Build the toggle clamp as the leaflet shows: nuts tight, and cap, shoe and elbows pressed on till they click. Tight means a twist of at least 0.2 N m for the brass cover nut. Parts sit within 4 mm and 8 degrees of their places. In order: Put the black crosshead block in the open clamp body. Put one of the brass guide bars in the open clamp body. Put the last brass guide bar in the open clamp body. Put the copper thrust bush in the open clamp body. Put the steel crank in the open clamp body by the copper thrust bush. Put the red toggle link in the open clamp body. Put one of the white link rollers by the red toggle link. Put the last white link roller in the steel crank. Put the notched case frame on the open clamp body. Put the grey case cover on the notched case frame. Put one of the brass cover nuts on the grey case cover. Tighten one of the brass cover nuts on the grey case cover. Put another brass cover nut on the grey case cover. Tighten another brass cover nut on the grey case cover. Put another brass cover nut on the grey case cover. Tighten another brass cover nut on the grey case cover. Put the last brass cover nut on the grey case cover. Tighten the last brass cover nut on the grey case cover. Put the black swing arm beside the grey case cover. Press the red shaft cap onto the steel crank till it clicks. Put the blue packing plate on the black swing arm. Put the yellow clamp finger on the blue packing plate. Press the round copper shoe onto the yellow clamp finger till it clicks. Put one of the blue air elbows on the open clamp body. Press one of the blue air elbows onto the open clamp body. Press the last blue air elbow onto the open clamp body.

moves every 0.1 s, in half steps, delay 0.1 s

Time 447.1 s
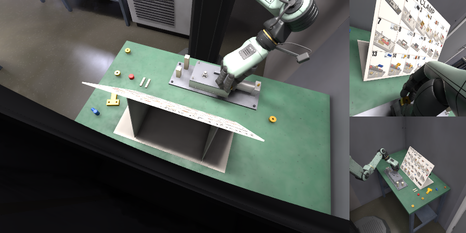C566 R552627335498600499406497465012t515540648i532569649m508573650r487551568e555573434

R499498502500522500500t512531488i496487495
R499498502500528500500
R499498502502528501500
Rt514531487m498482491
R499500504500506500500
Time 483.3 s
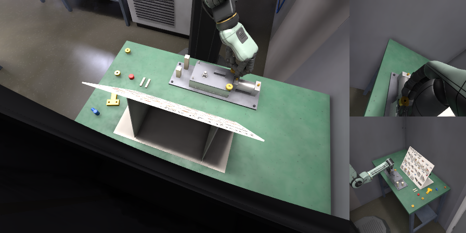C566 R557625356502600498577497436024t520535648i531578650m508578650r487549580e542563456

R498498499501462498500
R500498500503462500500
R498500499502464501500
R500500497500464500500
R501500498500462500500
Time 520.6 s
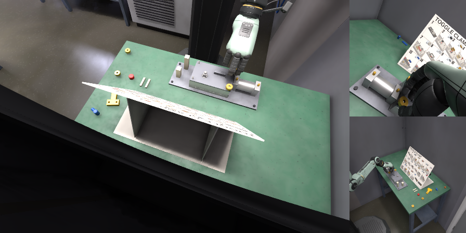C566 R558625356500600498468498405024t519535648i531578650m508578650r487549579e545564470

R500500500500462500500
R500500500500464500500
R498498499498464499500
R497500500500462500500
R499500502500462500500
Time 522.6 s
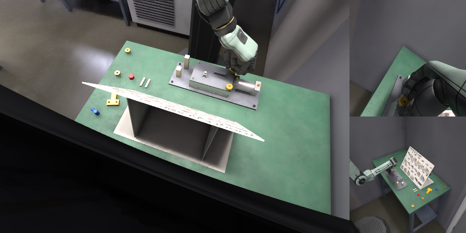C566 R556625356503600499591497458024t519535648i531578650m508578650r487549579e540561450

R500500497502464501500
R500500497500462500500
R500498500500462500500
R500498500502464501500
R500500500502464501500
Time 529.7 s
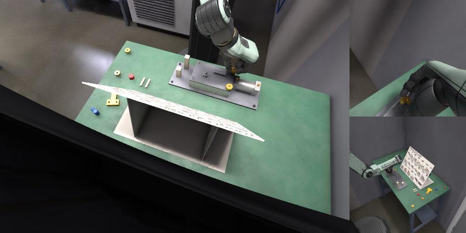C566 R556627355503600501600497498013t519539648i532571650m508572649r487551567e538556434

R500500503497536500500
R500500503498536499500
R500498503500536500500
R499500502500536500500
R500500503499536502500
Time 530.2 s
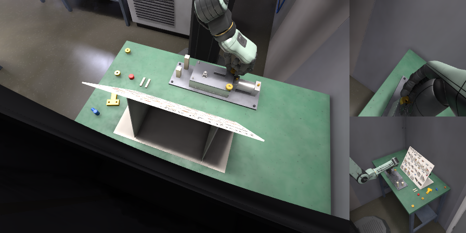C566 R556627356503600500593497463013t519539648i532571650m508572650r487551567e539560446

R500500503499536502500
R500500503500536500500
R502498501500536500500
R502500501499536502500
R500500503499538502500
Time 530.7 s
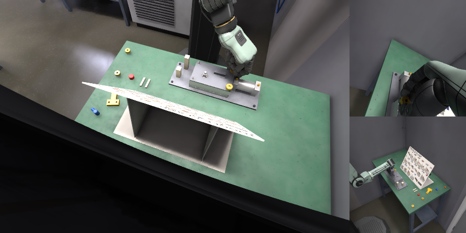C566 R557627356503600499574497433013t519540648i532571650m508572650r487551567e542563457

R500498503499538502500
R502500501499536502500
R500500500499536502500t505522493i497488496m499489496
R500498503499536502500
R500500503499536502500
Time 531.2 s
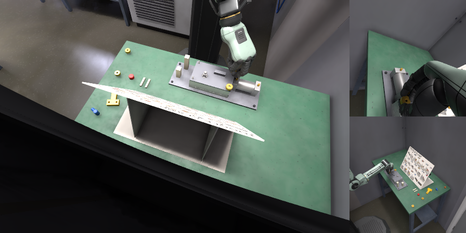C566 R557627356502600498549498413013t519540648i532571650m508572650r487551567e544564466

R500500500500536500500
R502500501500536500500
R502500501499536502500
R502500501499536502500
R502500501500536500500
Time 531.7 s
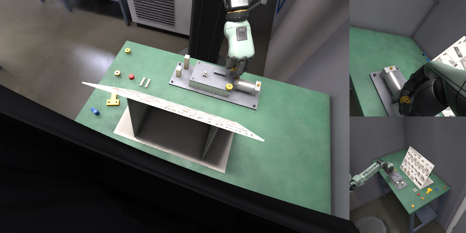C566 R557627356501600497512497401013t521540649i531572650m507572650r487551567e544564472

R502500501500536500500t502522493i497486495m500491496
R502500501502536501500
R502500501502536501500
R500500500499536502500
R500500500499538502500
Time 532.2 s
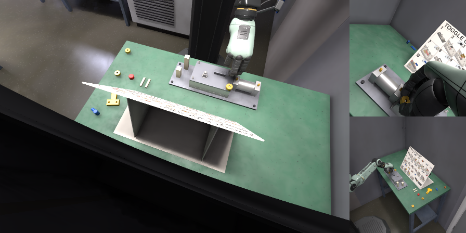C566 R558627356501600497481497402013t520540649i531572650m507572650r487551567e544564472

R500500500502538501500
R500500500502536501500
R500500500500536500500
R500500500500536500500
R500500500502536501500
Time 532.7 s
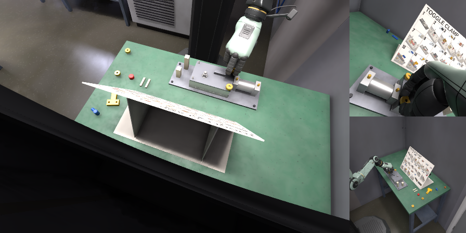C566 R558627355499600497444497417013t520540649i531572650m507572650r487551567e546564466

R500500500503536500500t501518494i497488496m501492497
R500500500501536498500t502520493i497487495m501491496
R500500500500536500500t501518494m500492497r500501500
R500500500502536501500t501516495i498489496m500493497
R500500500502536501500t501515495m500494497
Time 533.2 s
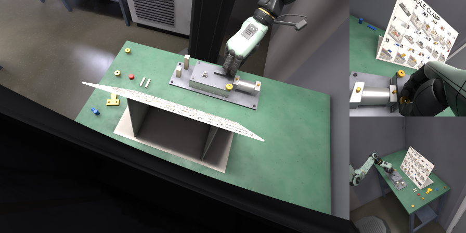C566 R558627355498600497419497441014t520540649i531572650m508572650r487551567e550563458

R500500503500536500500
R499498502500536500500
R499498502503534500500
R500498500503520500500t502518494m500493497
Rt502520493i497487495m499492497
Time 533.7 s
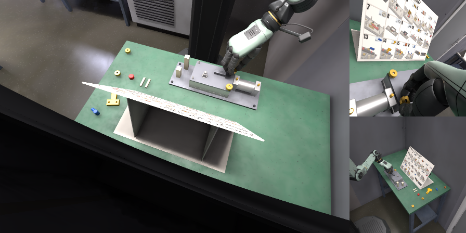C566 R558627354498600498404497472014t519539649i531572650m508572650r487552567e554560447

R500498503500502500500t502518494i497489496
Rt502516495m500493498
Rt502518494i498488496m500492497
R499498502500502500500t502522493i498486495m500491496
R499500502500514500500
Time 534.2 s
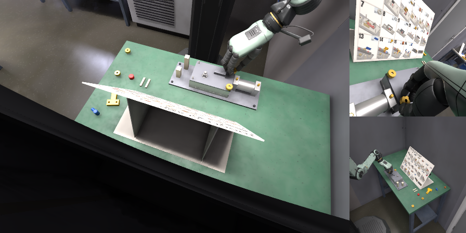C566 R558627354497600499403497476014t520540649i531572650m508572650r487552567e555560446

R499500502500528500500
R499498502500536500500
R500498500500538500500
R500498500501536498500
R499498502501536498500t501515495i497489496m500494498
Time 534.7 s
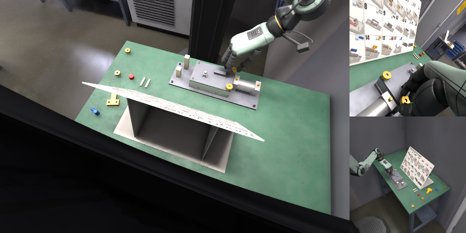C566 R558627354497600499400497501013t520540649i532572650m508572650r487552567e558557438

R499498502502536501500
R500500500502536501500t501516495
R499500502500536500500t501519494i497488496m500493497
R499498502501538498500t502517494i498489496
R500498503501538498500t502517495m500494498
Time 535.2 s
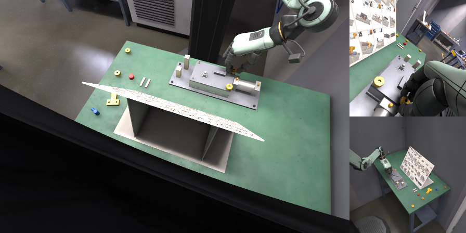C566 R558627354497600500407497536014t519539649i531571650m508572650r487552567e561552426

R500498500500536500500t502519494i497488496m500493497
R500498500500536500500t502522493i497487495m500492497
R500498500501536498500t502520494i497489496m500493497
R499500502501536498500t501516496i498490497m500494498
R499500502500536500500
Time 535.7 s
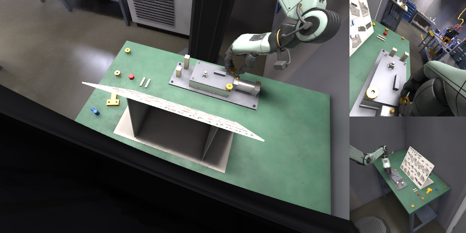C566 R557627353497600501425497566014t519539649i531571650m508572650r487552567e561545415

R502498501500536500500t502517495
R499500502501534498500t502516495
R499500502501520498500t502517494i497490496
Rt502518494
Rt503520494i498489496m500493497
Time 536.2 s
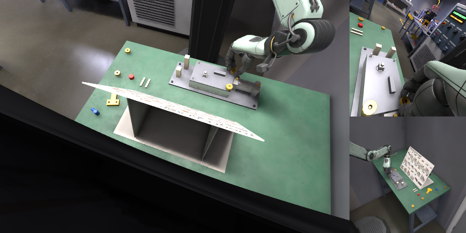C566 R557627353498600502448497585014t519539649i531571650m508572650r487552567e560539407

R502500501500500500500t503522492i498488495m500492496
Rt503523492i498487495
hold
Rt502517495i498490497m499494498
Rt501506498i499497499m500498499
Rt500499500i499500500m501500500
Ri500501500m500501500
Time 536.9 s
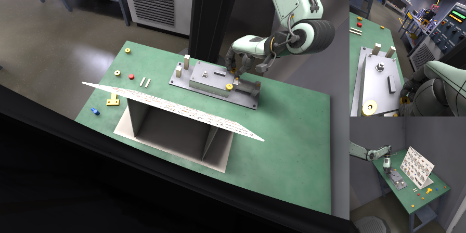C566 R557627353498600502449497586016t519538649i532572650m509572650r487552567e560538407

Rt500499500m500501500
Ri500501500m500501500
Rt500498500i499503500m500503500
Rt500497500i499504500m500505500
Ri499504499m500504500
Rt500499500i500502500r500499501
Rr500498506
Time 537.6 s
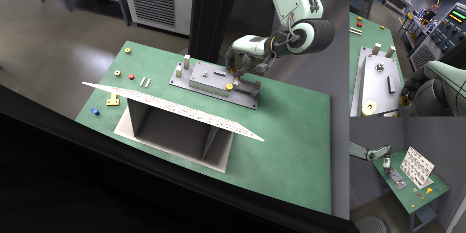C566 R557627353498600502448497586024t519534649i531576650m509577650r487552567e560539407

Rt500501500r500497508
Rr500497508
Rr500499506
Rr500500504
R500498500500498500500
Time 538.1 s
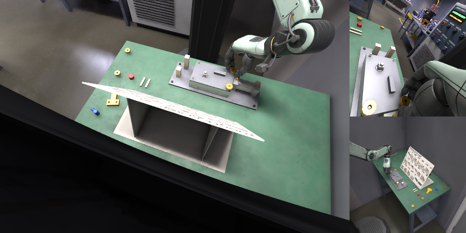C566 R557627353498600502448497586025t519534649i531578650m509578650r487548576e560539407

R500496500500484500500
R500492503500470500500
R500490503500464500500
R502492501500462500500
R500496500499462502500
